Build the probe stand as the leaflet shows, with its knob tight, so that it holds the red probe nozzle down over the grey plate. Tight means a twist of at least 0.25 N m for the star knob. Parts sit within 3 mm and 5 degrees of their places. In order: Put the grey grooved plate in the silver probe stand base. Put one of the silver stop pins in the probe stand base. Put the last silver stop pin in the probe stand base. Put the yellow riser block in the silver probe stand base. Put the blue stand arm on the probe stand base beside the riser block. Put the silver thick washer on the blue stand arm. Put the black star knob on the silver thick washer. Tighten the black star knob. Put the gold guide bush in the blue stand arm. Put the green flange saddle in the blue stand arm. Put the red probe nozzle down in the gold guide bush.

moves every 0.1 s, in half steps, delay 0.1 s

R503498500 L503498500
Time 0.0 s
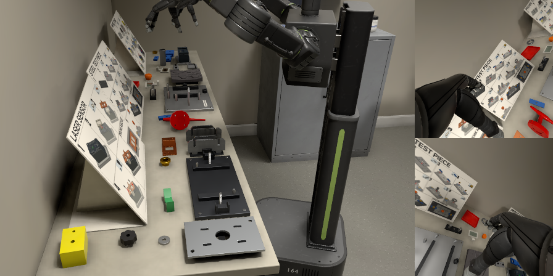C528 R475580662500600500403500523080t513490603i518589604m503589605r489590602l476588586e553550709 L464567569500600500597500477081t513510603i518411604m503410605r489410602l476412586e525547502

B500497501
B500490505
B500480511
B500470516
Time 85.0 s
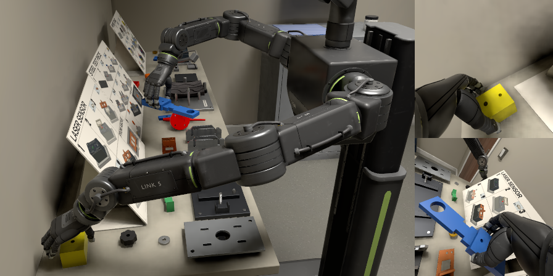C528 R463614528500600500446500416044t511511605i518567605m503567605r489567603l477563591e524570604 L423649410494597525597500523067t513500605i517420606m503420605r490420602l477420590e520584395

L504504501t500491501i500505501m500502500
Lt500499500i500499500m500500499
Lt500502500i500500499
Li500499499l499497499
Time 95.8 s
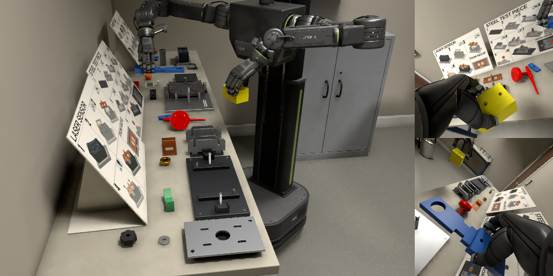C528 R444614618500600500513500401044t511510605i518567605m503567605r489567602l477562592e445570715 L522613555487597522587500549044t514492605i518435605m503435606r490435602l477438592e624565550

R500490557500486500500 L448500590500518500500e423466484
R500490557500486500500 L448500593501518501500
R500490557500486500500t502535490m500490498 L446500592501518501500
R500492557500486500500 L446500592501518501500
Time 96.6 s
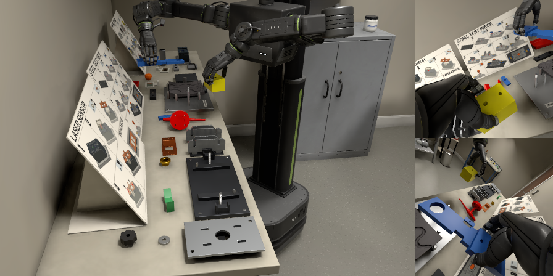C528 R443612636500600499528499404044t511510605i518566605m503567605r490567602l477562592e451575730 L504614585492597525595500531044t514492605i518435605m503435606r490435602l477438592e596557546

R501492558500486500500 L451508577501514501500
R501490558500486500500 L451510575501512501500e410498516
R500490557501486501500t503535490l499499500 L451512572503512500500
R501490555503484500500 L450512570504512501500
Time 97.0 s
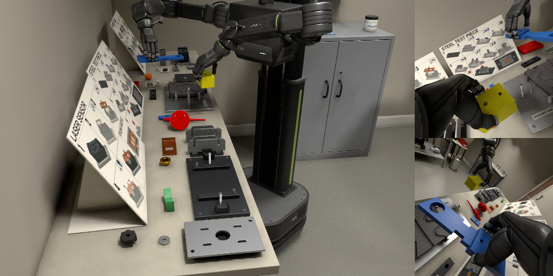C528 R442611646500600499536499407044t511510605i518566605m503567605r490567602l477562592e455576737 L495616598495597526598500522044t514492605i517435605m503435606r490435602l477437592e580555548

R504492555503484500500 L451512572504512501500
R507494555501484499500 L452512570503512503500e418506528
R508494556500482500500 L452512570503512503500
R511496556500482500500 L458512564501510501500t500465491l500499500
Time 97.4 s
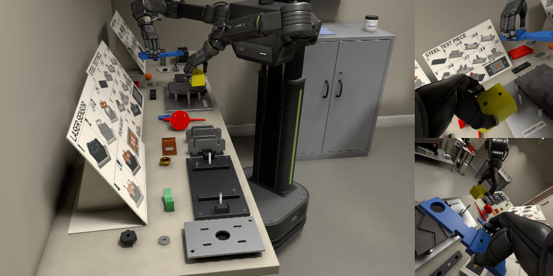C528 R442610655500600500545500410044t511510605i518566605m503567605r490567602l477562592e459578742 L487618610497596528599499515044t514492605i517435605m503435606r490435602l477437592e566556552

R511498556500482500500 L464516557501508501500
R511498550500482500500 L475518539501506501500
R511498548501484499500e521494522 L486520525
R509498543501486499500t504534490e521480519 L494520513
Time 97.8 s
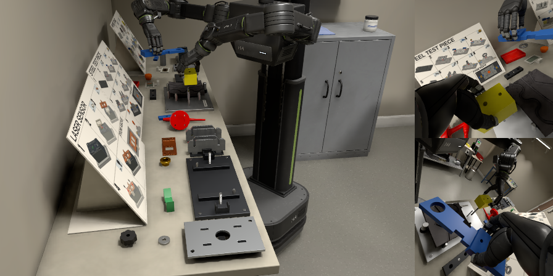C528 R444610665500600499554499416044t511510605i518566605m503567605r490567602l477562592e463579747 L480621620498596529600499510044t513491605i517435605m503435606r490435602l477436592e555558557

R509498538503488500500e519470517 L498518509e486512506
R507498528501490501500 L500514506
L502508504
hold
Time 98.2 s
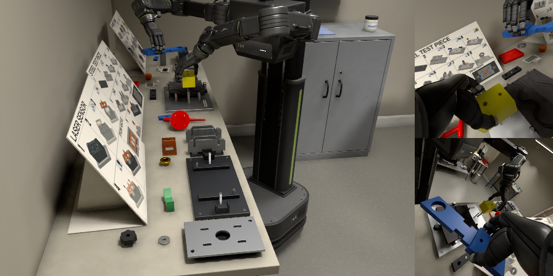C528 R445610671500600500560500420044t513510605i518567605m503567605r490567602l477561592e467576750 L478625622498596529600499509044t513491605i517435605m503435606r490435602l477436592e552560558

Rt502534490r500496500l501501500
hold
hold
Rt501534490l500499500
hold
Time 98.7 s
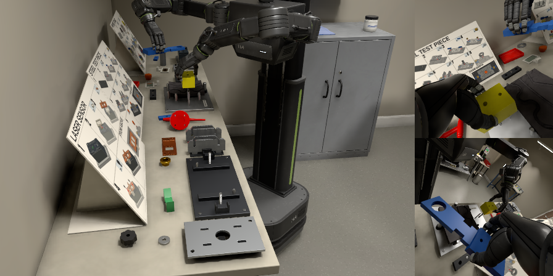C528 R445609672500600500561500421044t513510605i518567605m503567605r489567603l478562592e467576750 L478625622498596529600500509044t513491605i517435605m503435606r490435602l477436592e552560558

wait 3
R506498500 L504500498
hold
hold
L503498500
hold
hold
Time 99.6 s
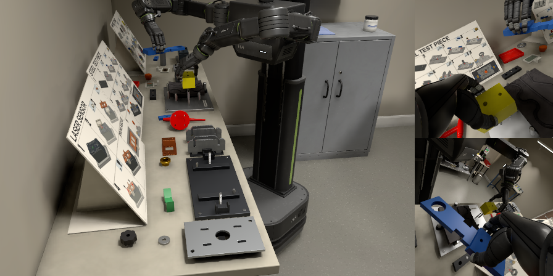C528 R445610672500600500561500421044t513510605i518567605m503567605r489567603l478561592e467576750 L478625622498596529600499509044t513491605i517435605m503435606r490435602l477436592e552560558

hold
L504502498
L504504498497500500500
L504506498
L504506498
L503508500
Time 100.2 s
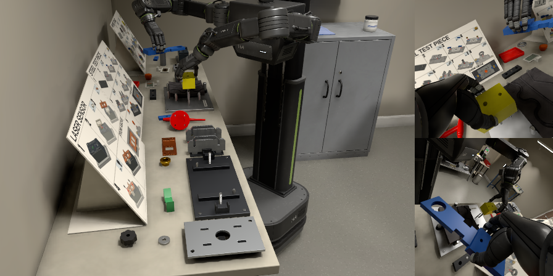C528 R445610672500600500561500421044t513510605i518567605m503567605r489567603l478561592e467576750 L478626622498596528600499509044t513491605i517435605m503435606r490435602l477436592e551561558

L503510500
L503512500
L503512500
L503512500
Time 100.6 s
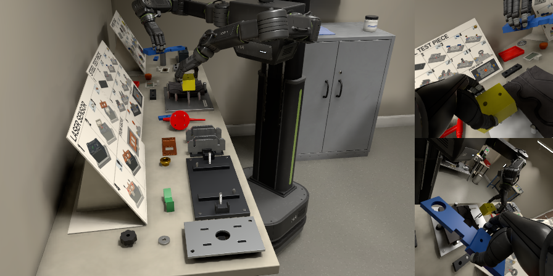C528 R445610672500600500561500421044t513510605i518567605m503567605r489567603l478561592e467576750 L478628622498596528600499509044t513491605i517435605m503435606r490435602l477436592e551562558

L503512500
L503514500
L503514500
L503512500
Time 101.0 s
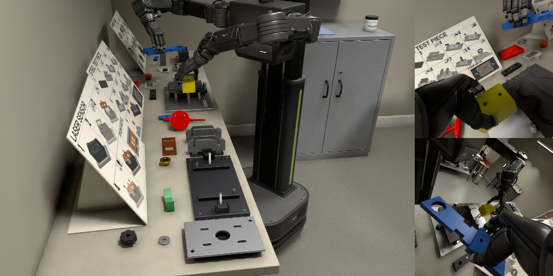C528 R445610672500600500561500421044t513510605i518567605m503567605r489567603l478561592e467576750 L478630622498596528600499509044t513491605i517435605m503435606r490435602l477436592e551564558

L503512500
L503512500
L503514500
L503514500
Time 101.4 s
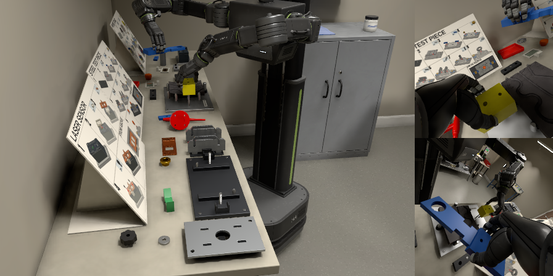C528 R445610672500600500561500421044t513510605i518567605m503567605r489567603l478561592e467576750 L478633622498596528600499509044t513491605i517435605m503435606r490435602l477436592e550566557

L503512500
L503512500
L503512500
L504512498
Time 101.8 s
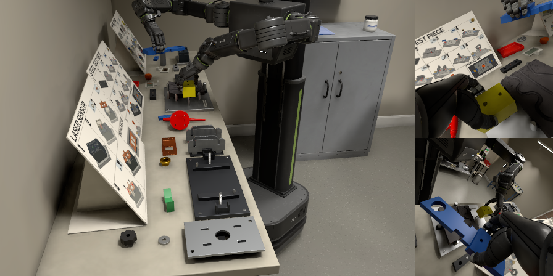C528 R445610672500600500561500421044t513510605i518567605m503567605r489567603l478561592e467576750 L478635622498596528600499509044t513492605i517435605m503435606r490435602l477436592e550568557

L504512498
L503512500e494504503
Rt500534490m501490497r500495499l499500500 L503514500
L503514500
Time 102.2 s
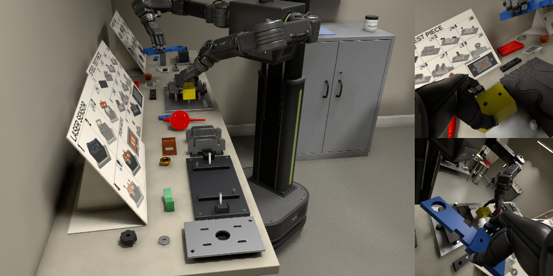C528 R445610672500600500561500421044t513510605i518567605m503567605r489567603l478561592e467576750 L479637622498596528600499509044t513491605i517435605m503435606r490435602l477436592e550570557

L503514500
L503512500
L503512500
L503512500
